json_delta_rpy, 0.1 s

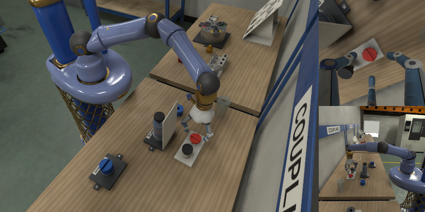R 633 104 85, 2 -1 -100, 76 65 1, 78, tips 0 -47 147, 41 24 147, -41 24 146. Base. Camera 843 -350 783, -45 48 -75, 74 68 -1

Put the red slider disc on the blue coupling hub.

{"arm": {"position": {"x": 0.2, "y": -1.9, "z": -9.3}, "rotation": {"roll": 0.2, "pitch": 0.2, "yaw": 0.2}, "grip": 0.48}}
